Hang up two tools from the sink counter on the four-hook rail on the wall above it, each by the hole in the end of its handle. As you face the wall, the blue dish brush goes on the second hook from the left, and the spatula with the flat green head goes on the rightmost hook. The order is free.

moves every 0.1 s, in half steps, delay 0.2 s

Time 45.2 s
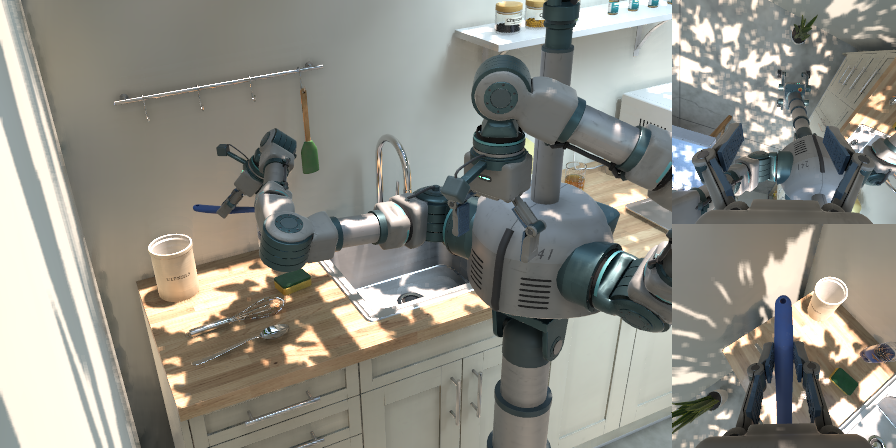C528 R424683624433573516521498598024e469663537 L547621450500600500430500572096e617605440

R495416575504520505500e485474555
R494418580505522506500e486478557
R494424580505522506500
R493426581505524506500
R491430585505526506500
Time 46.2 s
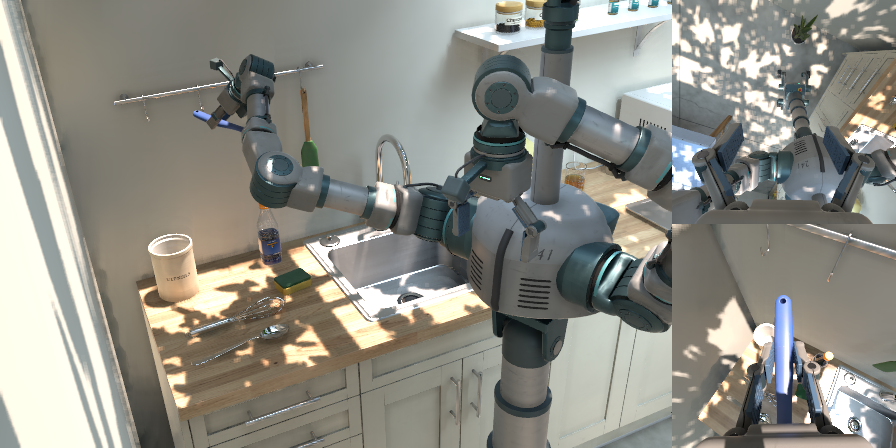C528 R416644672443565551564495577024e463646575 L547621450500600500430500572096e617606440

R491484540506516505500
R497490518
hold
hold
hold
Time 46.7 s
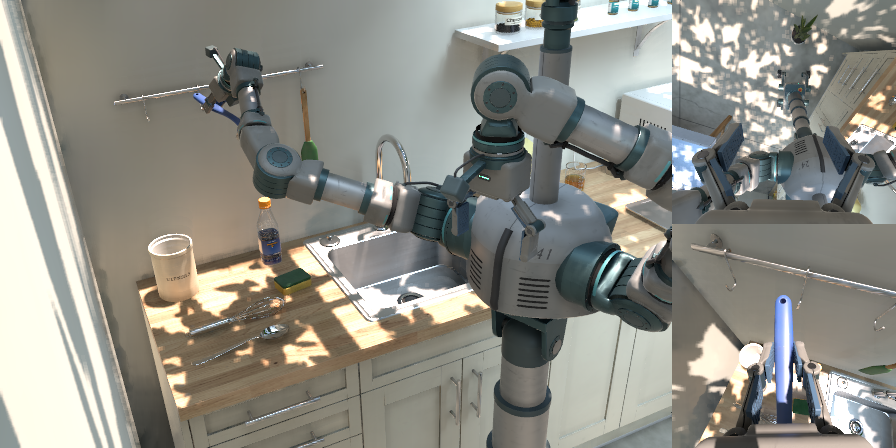C528 R413641682448561560573495568024e463647583 L547621451500600500430500572096e617606440

hold
hold
hold
R506496499
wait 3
R504504515
R505510531
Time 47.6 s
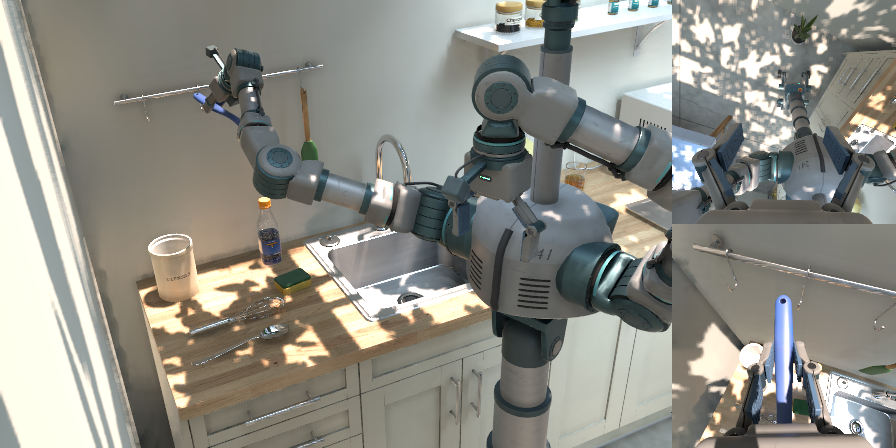C528 R413641682448561560573495568024e463647583 L547621450500600500430500572096e617606440

R504516545497500500500
R506520549
R506520536
R506516519
R505506504
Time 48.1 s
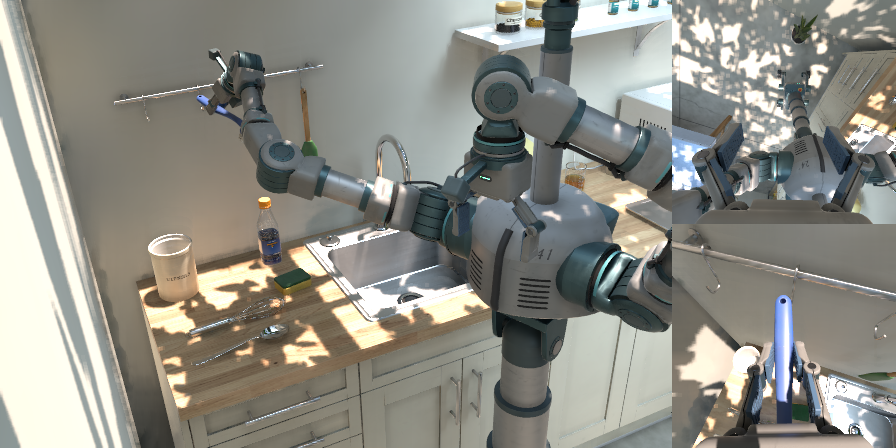C528 R413646692449562559573496568024e464647591 L547621451500600500430500572096e617606440

hold
R505496496
hold
hold
hold
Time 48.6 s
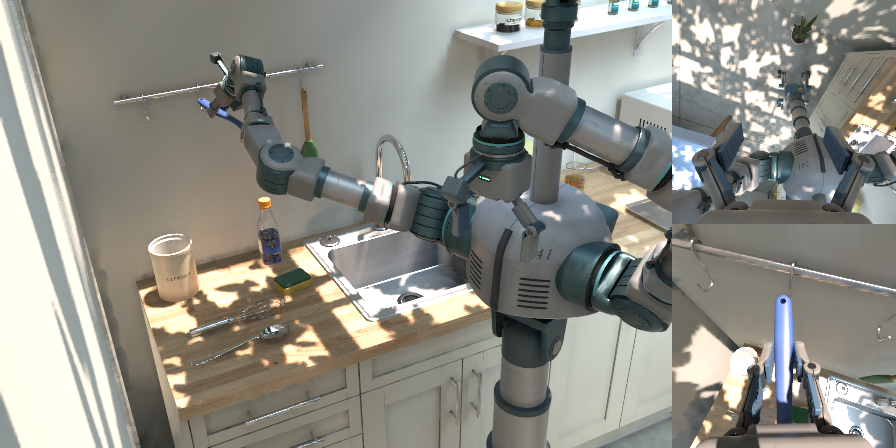C528 R413648693448562559573496568024e463648592 L547621450500600500430500572096e617606440

R504502501
R503510502502500501500
R503514502504500501500
R502516501506500502500
R502516501509502504500
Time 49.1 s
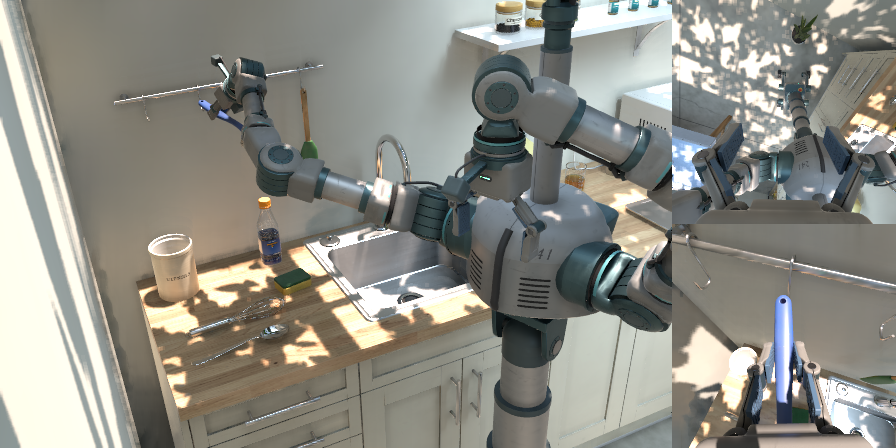C528 R413650694448561560573495568024e463649591 L547621450500600500430500572096e617606440

R502514501514504508500
R502512501516506509500
R499512502517506507500
R498514503519506508500
R498514503520506510500
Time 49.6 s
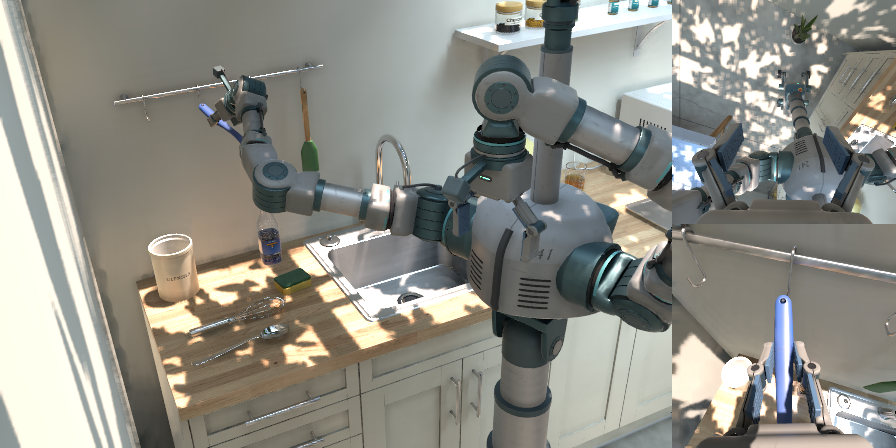C528 R412655694447549569576491564024e460658584 L547621450500600500430500572096e617606440

R498514506522506511500
R498516506522506514500
R495516506522506514500
R496514509522506514500
R497512508522506514500
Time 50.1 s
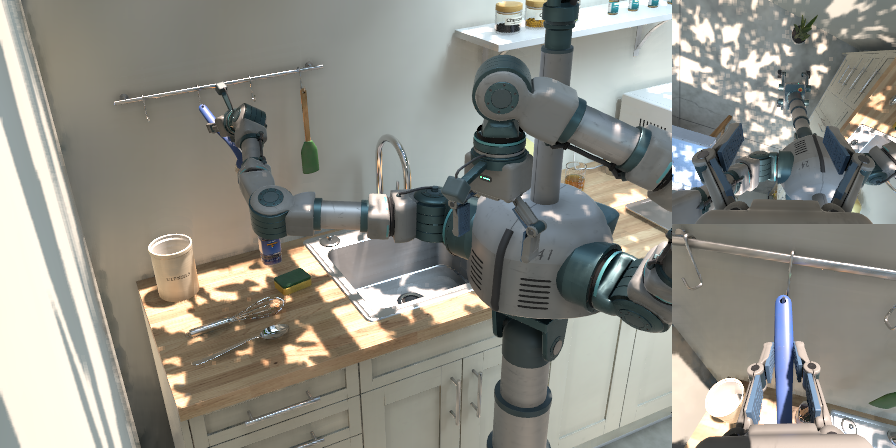C528 R411660695447529580580488558024e458668579 L547621450500600500430500572096e617606440

R496510509522506514500
R495510511522504514500
R493510513522504514500
R492510514522504514500
R491508516523504516500
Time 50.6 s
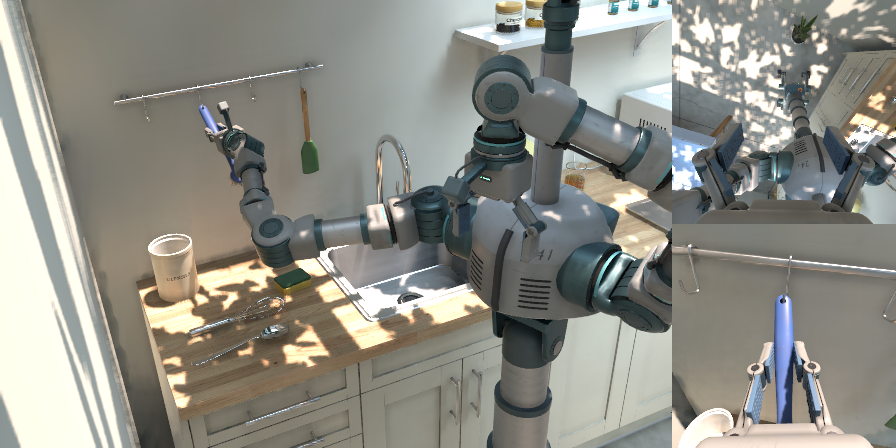C528 R408665697450501586586487550024e459689578 L547621450500600500430500572096e617606440

R493506517523504516500
R493504517522504514500
R493502517522502514500
R493502517521502515500
R492500519521502515500
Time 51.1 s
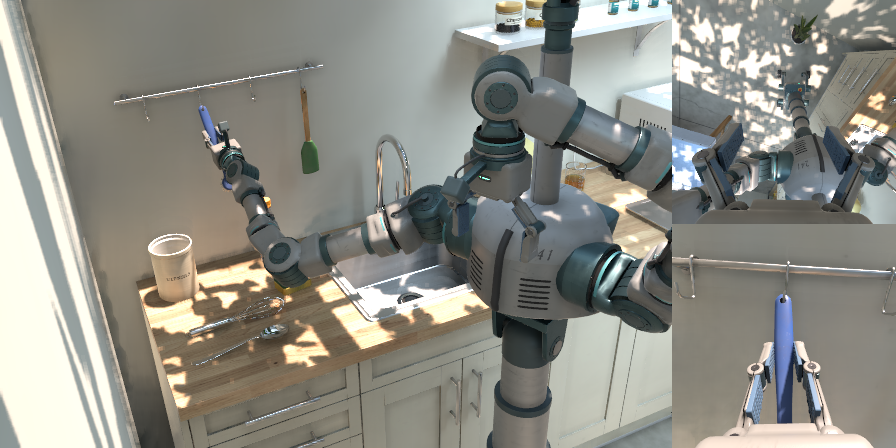C528 R406668700455477586589490544024e463703584 L547621450500600500430500572096e617606441

R490498517523502516500
R491498516521502515500
R492496519521500515500
R490496517522500514500
R491498516521500512500
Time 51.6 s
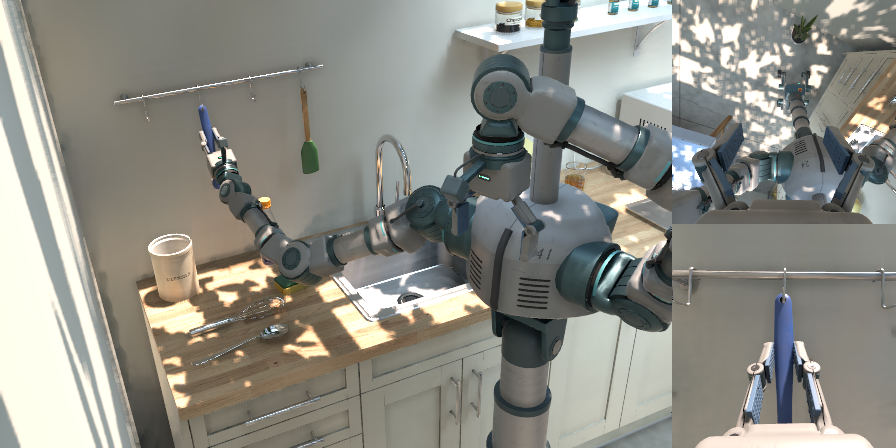C528 R402671706464451579592497540024e471713601 L547621451500600500430500572096e617606440

R493498513517500510500
R497498508511500508500
R500496503
hold
R504496498500498500500
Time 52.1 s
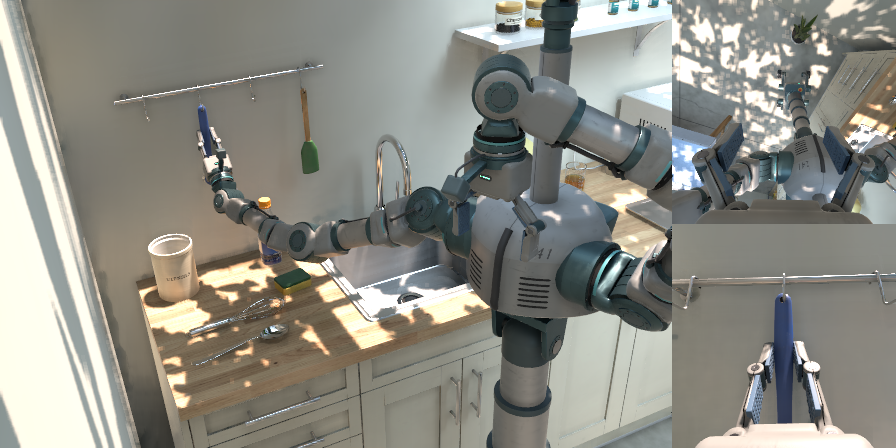C528 R400672709470437572592500539024e474708613 L547621451500600500430500572096e617606440

hold
hold
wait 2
R505494496
hold
hold
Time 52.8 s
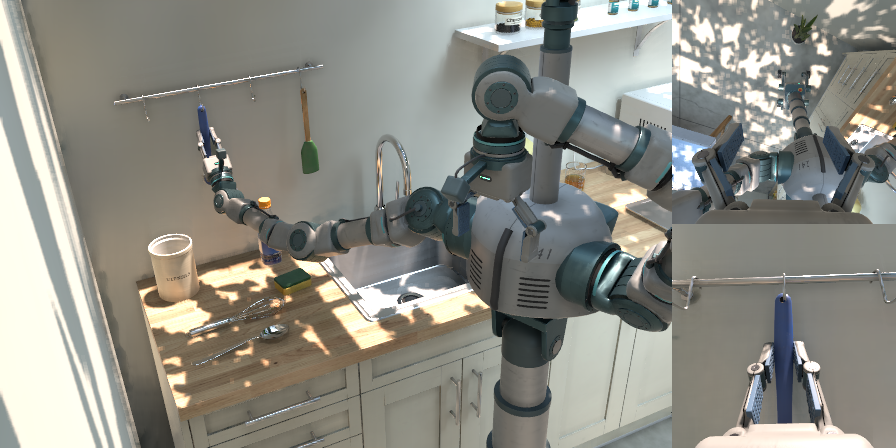C528 R400672709469437572592500539024e474708614 L547621450500600500430500572096e617606440

hold
R506496499
R507498497502500501532
hold
R506498499
hold
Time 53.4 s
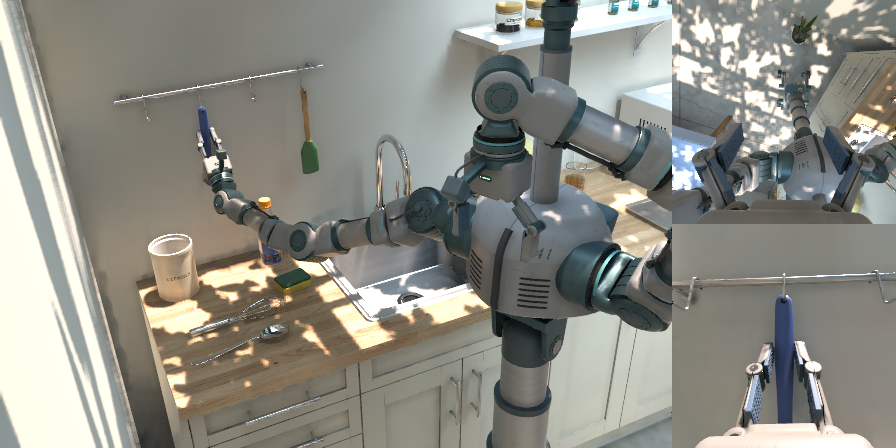C528 R400672708470437571592501539032e474708614 L547621450500600500430500572096e617606440

hold
hold
R505496496498500499500
R510496483495500496500
R517496466491500496500
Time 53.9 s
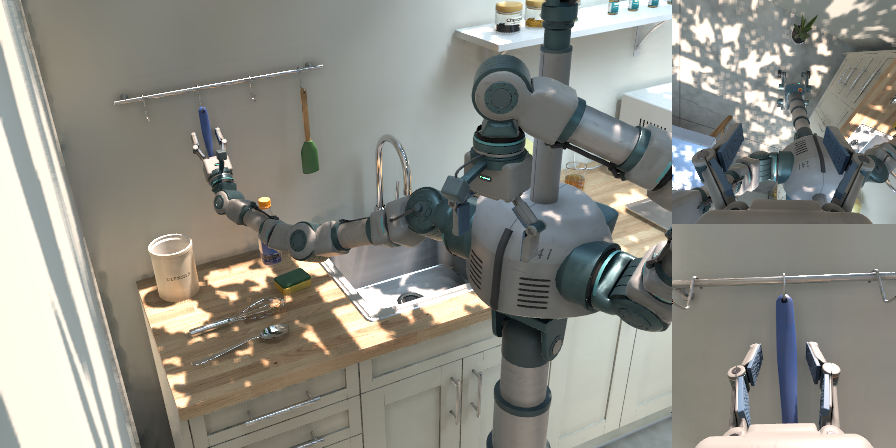C528 R400672708470437572592500539056e475709614 L547621451500600500430500572096e617606440

R527496446486500495500
R536496430480502493500
R539496422479502492500
R539494419479500492500
R537496425479500492500
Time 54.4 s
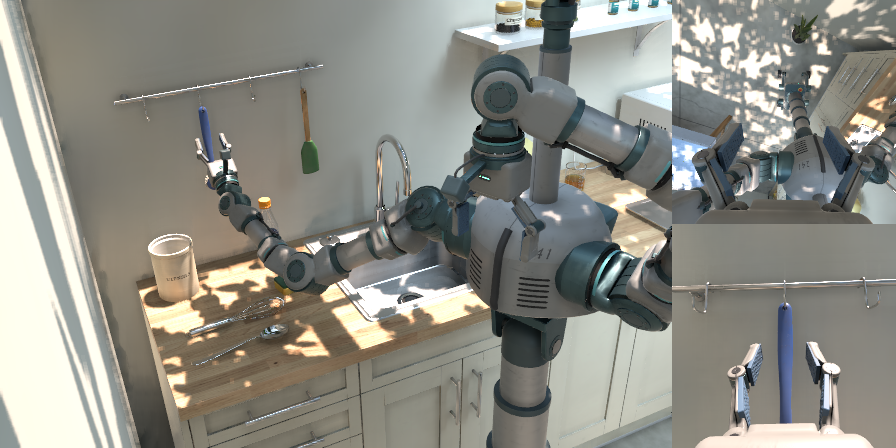C528 R406672693466451580592500539056e472720588 L547621450500600500430500572096e617606440

R534498433480502493500
R526498450485502494500
R518496468491502496500
R509498487496502499500
hold
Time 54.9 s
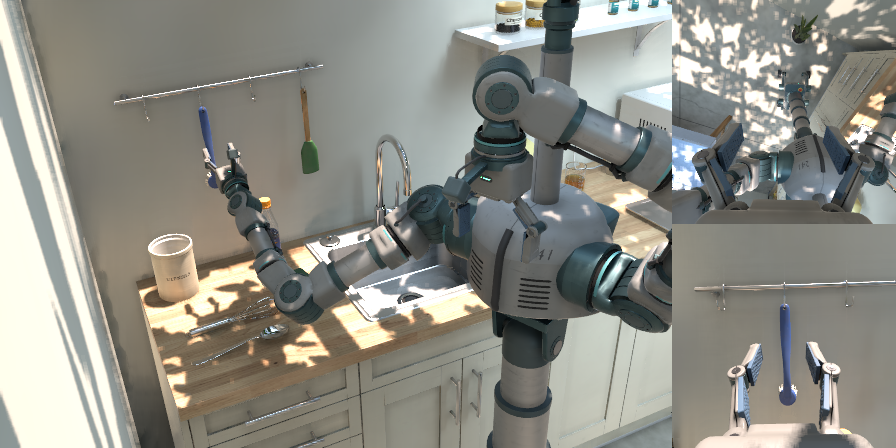C528 R413672677463466586592500540056e470716565 L547621450500600500430500572096e617606440

hold
R503496502500500500500
hold
hold
hold
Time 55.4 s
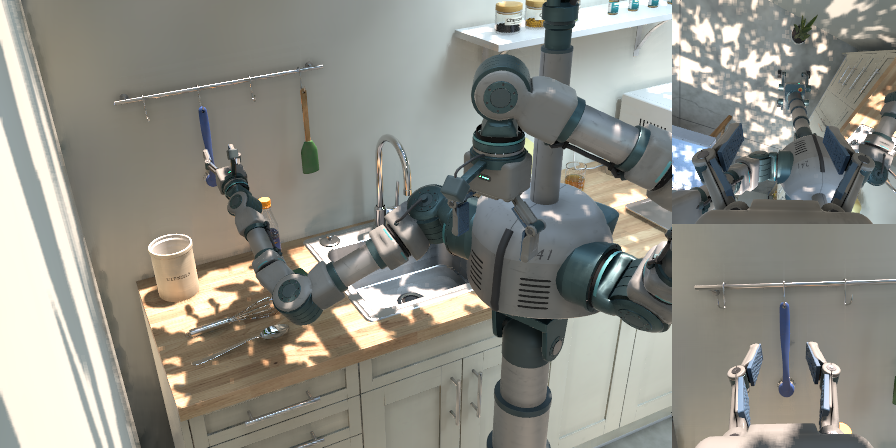C528 R413673677463467587592500539056e469714562 L547621451500600500430500572096e617606441

hold
hold
hold
hold
hold
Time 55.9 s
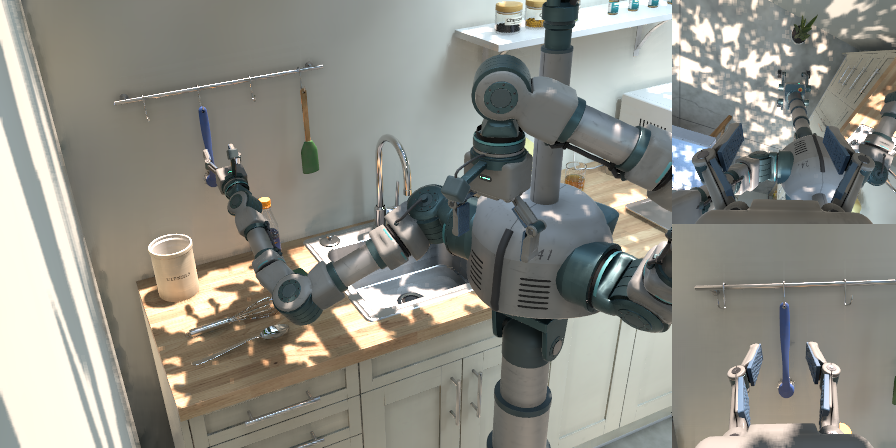C528 R413672677463467587592500539056e469714562 L547621450500600500430500572096e617606440

hold
hold
hold
hold
hold
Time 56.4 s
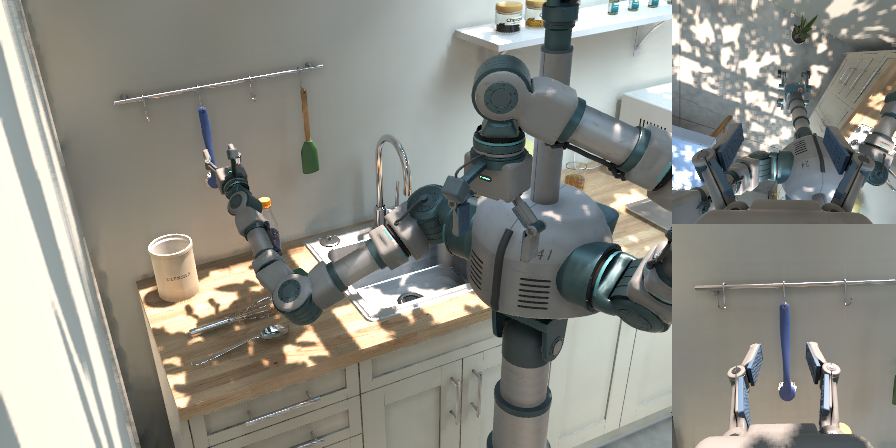C528 R413672677463467587592500539056e469714562 L547621450500600500430500572096e617606440

hold
hold
hold
hold
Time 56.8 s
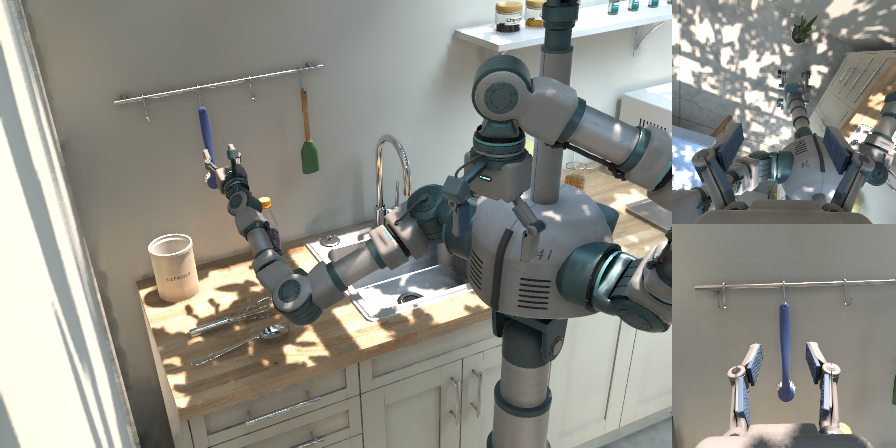C528 R413672677463467587592500539056e469714562 L547621450500600500430500572096e617606440

hold
hold
hold
hold
hold
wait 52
done
